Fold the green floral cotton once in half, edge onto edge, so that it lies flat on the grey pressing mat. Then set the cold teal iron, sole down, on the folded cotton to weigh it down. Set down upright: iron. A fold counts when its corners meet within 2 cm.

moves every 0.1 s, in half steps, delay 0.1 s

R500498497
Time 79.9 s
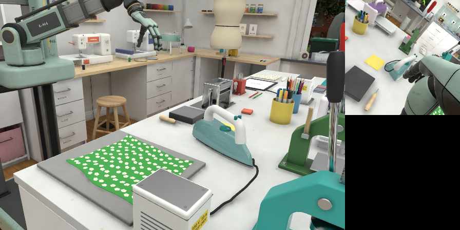C520 R472530542500600500580500440096t515488623i521606624m504606625r487607622e425488559

R500498497m500498500
Ri498500500m500481499r500489501
Ri496500500m500456485r500458494
Ri495500500m502444462r502436467
Rm502457456r503448447
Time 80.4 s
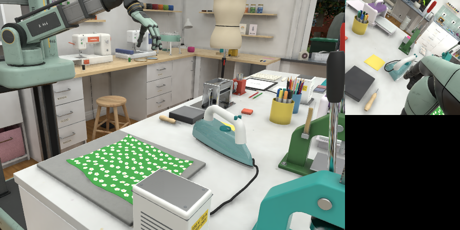C520 R472530542500600500580500440087t515488623i518605624m504574618r487579621e425488559

Ri498500500m502481468r502476456
Rm501495486r501496478
Rm500499493r500499493
Ri499500500m500500495r500500495
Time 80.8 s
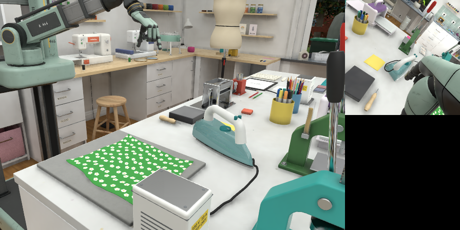C520 R472530542500600500580500440072t515488623i516605624m506544579r490540571e425488559

R504508481t500503501i499496501
R511518456500498500500t500507501i500493501
R520532423500496500500t500510501i500490501
R526544399500494500500t500511500i500490500
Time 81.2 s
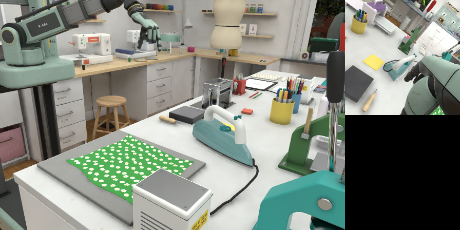C520 R473532538500600500580500440064t515492624i515599625m506544574r490540567e425489557

R532552382500492500500t500510500i500490500
R533554374500492500500t500511500i500490500
R533554374500492500500t500511500i500489500
R533554374500492500500t500512500i500489500
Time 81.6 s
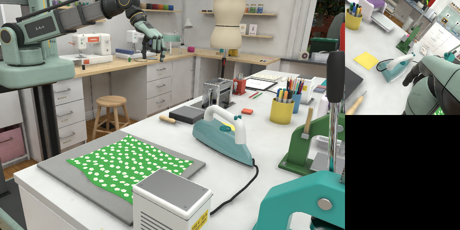C520 R478540520500600500583501444045t515506624i515587625m506544574r490540567e430495542

R533554374499492499500t500511500i500489500
R533554374499492499500t500509500i500495500
R533554374499494499500t500502500i500495500
R533554374500494500500t500502500
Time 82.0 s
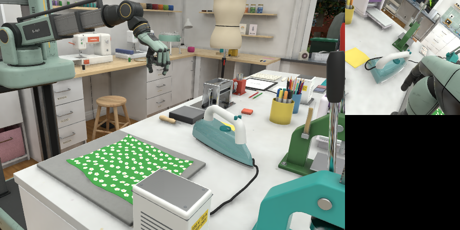C520 R484549500500600500585500448027t515518624i515576625m506544574r490540567e436502523

R533556374500494500500t500499500i500499500
R531554373500492500500t501510498i501490498m500500499r500500498
R531554373499492499500t500501500i500499500m501500500r500500499
R531554373499492499500t500504500i500496500m501500500
